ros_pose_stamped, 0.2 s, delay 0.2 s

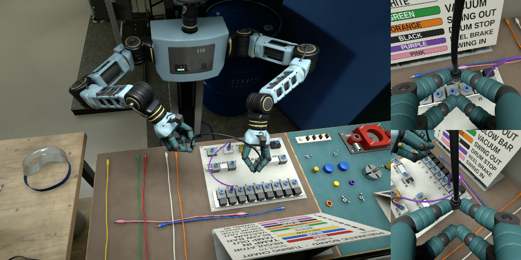R 551 -80 1139, 43 56 -71, 79 -61 0, 5, tips 18 -11 130, 19 10 131, -19 6 130, -19 -4 130. L 617 149 1062, 68 -11 -72, -21 -98 -4, 5, tips 19 11 130, 19 -10 130, -19 -4 130, -19 6 130. Base. Camera 934 -130 1786, -56 11 -82, 16 99 3
right_pose: {position: {x: 0.5513, y: -0.0804, z: 1.1386}, orientation: {x: -0.828, y: -0.410, z: -0.343, w: 0.168}}
right_gripper: {position: 0.0046}
right_thumb: {thumb_x: 0.0184, thumb_y: -0.0107, thumb_z: 0.1295}
right_index: {index_x: 0.0186, index_y: 0.0101, index_z: 0.1306}
right_middle: {middle_x: -0.0186, middle_y: 0.0056, middle_z: 0.1302}
right_ring: {ring_x: -0.0186, ring_y: -0.0039, ring_z: 0.1303}
left_pose: {position: {x: 0.6168, y: 0.1485, z: 1.0618}, orientation: {x: 0.922, y: -0.103, z: 0.371, w: 0.021}}
left_gripper: {position: 0.0049}
left_thumb: {thumb_x: 0.0185, thumb_y: 0.0107, thumb_z: 0.1300}
left_index: {index_x: 0.0186, index_y: -0.0104, index_z: 0.1304}
left_middle: {middle_x: -0.0186, middle_y: -0.0038, middle_z: 0.1302}
left_ring: {ring_x: -0.0186, ring_y: 0.0058, ring_z: 0.1302}
base: {forward: 0.0000, left: 0.0000, turn_left: 0.000}

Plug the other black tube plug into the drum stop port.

right_pose: {position: {x: 0.5497, y: -0.0772, z: 1.1320}, orientation: {x: -0.851, y: -0.355, z: -0.355, w: 0.151}}
right_gripper: {position: 0.0000}
right_thumb: {thumb_x: 0.0181, thumb_y: 0.0094, thumb_z: 0.1194}
right_index: {index_x: 0.0196, index_y: -0.0247, index_z: 0.1048}
right_middle: {middle_x: -0.0186, middle_y: -0.0268, middle_z: 0.1066}
right_ring: {ring_x: -0.0186, ring_y: 0.0290, ring_z: 0.1056}
left_pose: {position: {x: 0.6282, y: 0.1258, z: 0.9957}, orientation: {x: 0.920, y: -0.105, z: 0.377, w: 0.015}}
left_gripper: {position: 0.0000}
left_thumb: {thumb_x: 0.0186, thumb_y: -0.0102, thumb_z: 0.1189}
left_index: {index_x: 0.0186, index_y: 0.0256, index_z: 0.1044}
left_middle: {middle_x: -0.0186, middle_y: 0.0283, middle_z: 0.1056}
left_ring: {ring_x: -0.0186, ring_y: -0.0264, ring_z: 0.1066}
base: {forward: 0.0002, left: -0.0002, turn_left: 0.000}
